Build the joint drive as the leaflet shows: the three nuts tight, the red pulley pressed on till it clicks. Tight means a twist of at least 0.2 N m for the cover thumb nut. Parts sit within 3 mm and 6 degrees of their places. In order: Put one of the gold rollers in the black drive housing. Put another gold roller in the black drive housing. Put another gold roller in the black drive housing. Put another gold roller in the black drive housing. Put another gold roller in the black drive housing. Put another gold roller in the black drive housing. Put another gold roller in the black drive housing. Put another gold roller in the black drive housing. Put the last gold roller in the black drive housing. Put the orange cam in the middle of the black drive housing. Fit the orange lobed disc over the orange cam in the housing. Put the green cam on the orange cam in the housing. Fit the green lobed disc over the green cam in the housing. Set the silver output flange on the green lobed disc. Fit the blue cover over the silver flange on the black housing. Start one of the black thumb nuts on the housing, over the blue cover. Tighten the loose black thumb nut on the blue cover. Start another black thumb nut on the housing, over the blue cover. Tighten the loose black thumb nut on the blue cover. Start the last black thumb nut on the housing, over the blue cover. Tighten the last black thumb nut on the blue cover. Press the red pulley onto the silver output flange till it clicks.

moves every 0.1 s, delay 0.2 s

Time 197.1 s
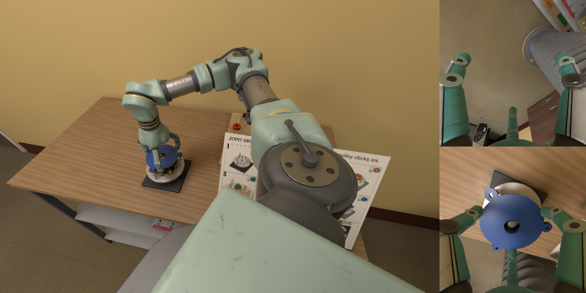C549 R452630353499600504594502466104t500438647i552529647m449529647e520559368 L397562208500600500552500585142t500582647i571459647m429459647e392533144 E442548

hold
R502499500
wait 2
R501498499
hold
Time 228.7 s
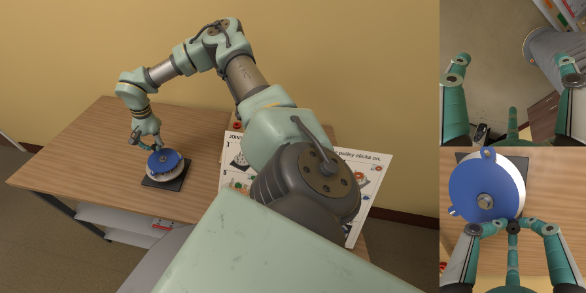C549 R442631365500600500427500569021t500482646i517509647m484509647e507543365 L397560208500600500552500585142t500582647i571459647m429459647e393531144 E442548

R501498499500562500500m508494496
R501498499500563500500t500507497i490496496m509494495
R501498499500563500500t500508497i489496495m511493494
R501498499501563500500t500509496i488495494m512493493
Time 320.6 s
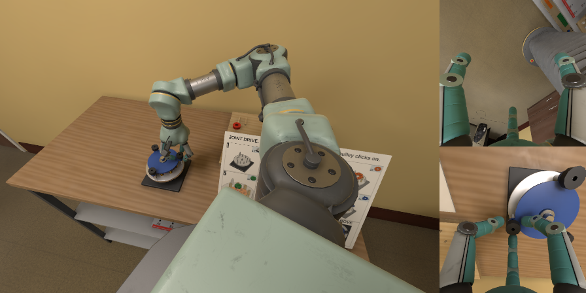C549 R467632355500600500419500559034t500475646i522513646m478513647e535557368 L397561208500600500552500585142t500582647i571459647m429459647e392532144 E442548

Re492486500
R500498499e491481501 Le499501501
Re490478500
Re490477500
Re492482500
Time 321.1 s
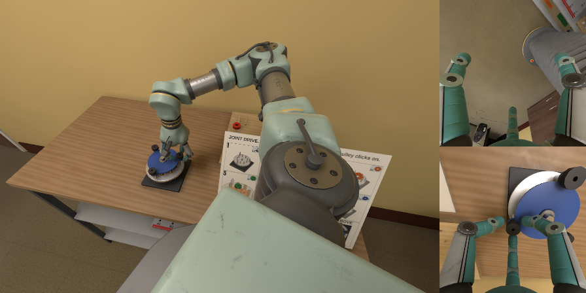C549 R467632355500600500419500559034t500475646i522513646m478513647e533552368 L397561208500600500552500585142t500582647i571459647m429459647e392532144 E442548

hold
hold
hold
hold
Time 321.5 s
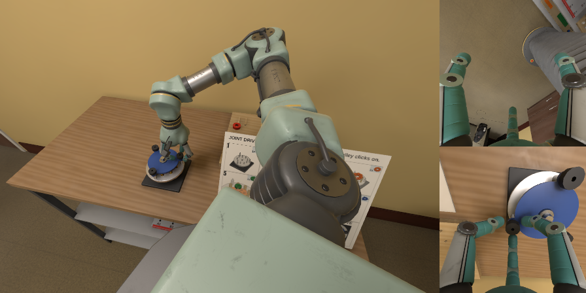C549 R466633355500600500419500559034t500475646i522513646m478513647e531548368 L397562208500600500552500585142t500582647i571459647m429459647e392533144 E442548

hold
R501498499500501500500t500502501i497498500m503498500
R501498499500502500500t500504501i496497500m505497500
R501499499500502500500t500504500
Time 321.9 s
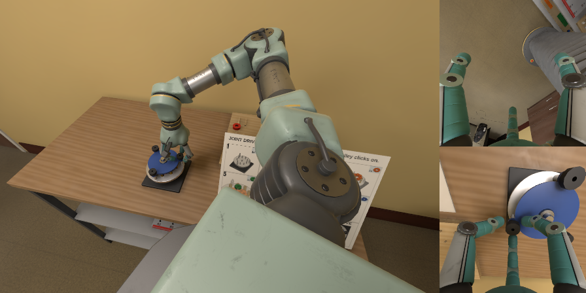C549 R467633355500600500420500559033t500475646i521512647m479512647e531548368 L397562208500600500552500585142t500582647i571459647m429459647e392533144 E442548

R501499500500503500500t500506500i496497500m505497500
R501499500500504500500t500506500i496498500m505497500
R501499499500508500500t500505500i495498500m501500500
R501499499500525500500t500502499i496499499m504497498
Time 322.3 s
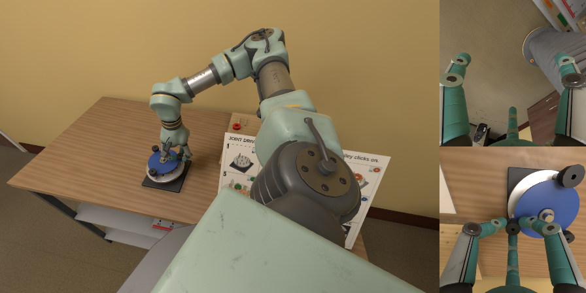C549 R467633355500600500422500562022t500481647i517509647m484510648e532549368 L397562208500600500552500585142t500582647i571459647m429459647e392533144 E442548

R501499499500544500500t500506497i492496496m509494495
R501499499500557500500t500508495i489494493m513491493
R501499499500561500500t500507497i491495495m510493495
R501498499500561500500t500507497i490495495m510493495
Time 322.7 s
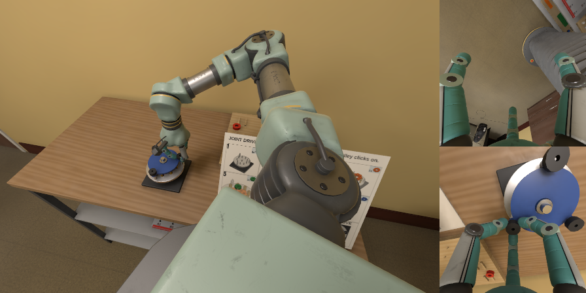C549 R467633355500600500458500591020t500482647i516509647m485510647e532551368 L397562208500600500552500585142t500582647i571459647m429459647e392533144 E442548

R500498499500562500500t500508496i488495494m511492494
R500498499500562500500t500510495i487494493m512492493
R500498499501562500500i487494494e499503501
R501498500501561500500t500509496
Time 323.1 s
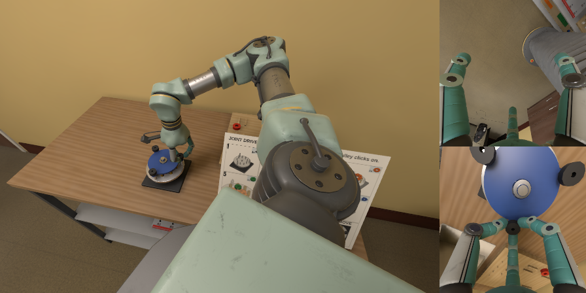C549 R467633355500600500535500594020t500482646i516509646m485509647e533554368 L397562208500600500552500585142t500582647i571459647m429459647e392533144 E442548

R500498500501561501500
R500498500500562501500
R501498500500562501500
R501498500500562500500
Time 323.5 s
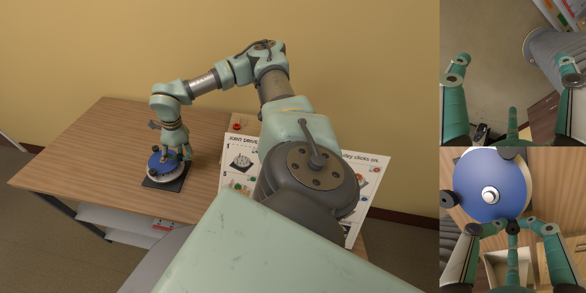C549 R467633355500600500591500541020t500482646i516508646m485509647e534556368 L397562208500600500552500585142t500582647i571459647m429459647e392533144 E442548

R501498500500561500500
R501498500500562500500
R501498500500562500500
R501498500500562500500
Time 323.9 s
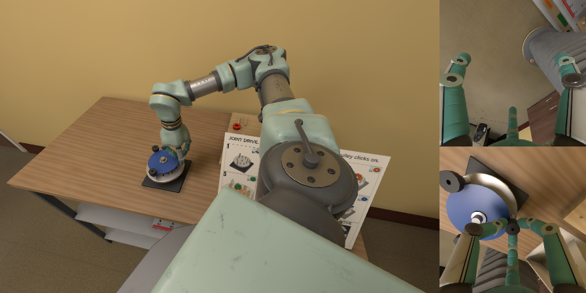C549 R467633355500600500593500464020t500482646i516509646m485509647e535559368 L397562208500600500552500585142t500582647i571459647m429459647e392533144 E442548

R501498500500561500500e499503500
R501498500501561500500
R501498500500562500500
R502498499500562500500
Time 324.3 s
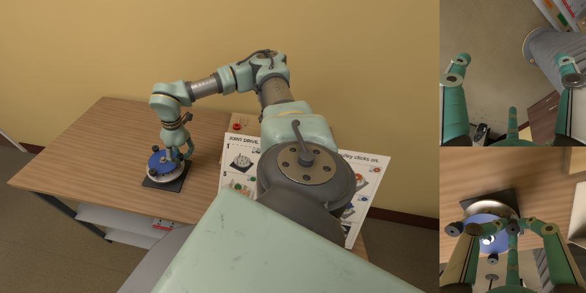C549 R467633355500600500541500409020t500482646i516509646m484509647e535561368 L397562208500600500552500585142t500582647i571459647m429459647e392533144 E442548

R502498500500562500500
R502498499500562500500
R502498499500562500500
R502498499500561500500
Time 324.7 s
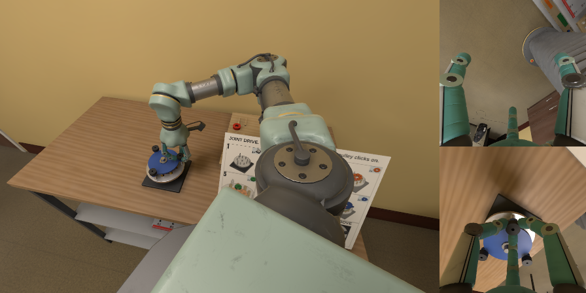C549 R467633355500600500463500407020t500482646i516509646m485509647e536564367 L397562208500600500552500585142t500582647i571459647m429459647e392533144 E442548

R502498499500561500500
R501498499500562500500e497507499
R501498499500558500500
R501498499500540500500
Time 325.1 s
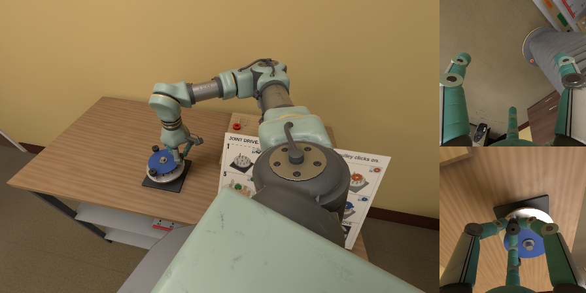C549 R467633355500600500408500460020t500483646i516509646m485510647e536567367 L397562208500600500552500585142t500582647i571459647m429459647e392533144 E442548

hold
R501498499500505500500
Rt500508496i489495494m511491494
Rt500506498i491496496m508493496
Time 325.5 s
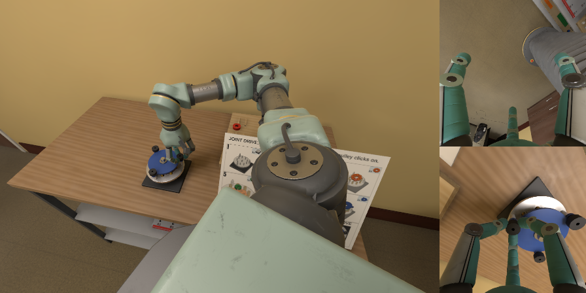C549 R467633355500600500400500495020t500483646i516509646m485509647e536568367 L397563208500600500552500585142t500582647i571459647m429459647e392533144 E442548

hold
hold
R501497498t500506497
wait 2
R501497498500497500500t500505498i493496497m507495497
